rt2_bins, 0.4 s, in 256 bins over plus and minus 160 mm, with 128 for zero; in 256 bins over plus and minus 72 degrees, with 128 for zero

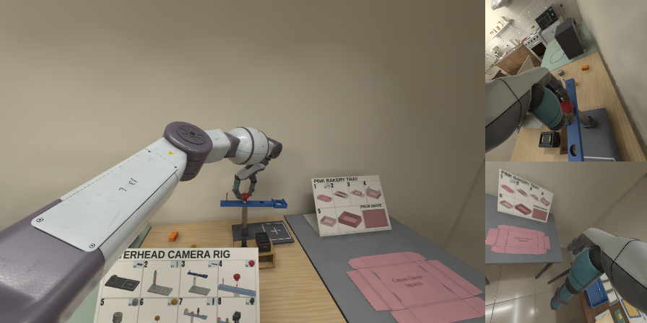R 619 -607 1245, 0 0 -100, 100 0 0, 119, tips 21 -13 152, 30 130 154, 6 130 155. L 869 323 1064, -1 1 -100, 76 -65 -1, 30, tips 22 -33 153, 31 -83 155, 6 -83 154. Base. Head 25 17. Camera 217 39 1449, 87 40 -30, 42 -91 0

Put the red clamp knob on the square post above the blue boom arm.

0 128 128 128 128 128 128 0 128 128 128 128 128 128 128 128 128 125 128 126 128 128 128 223 128 128 128 128 128 128 128 128 128 128 128 128 128 128
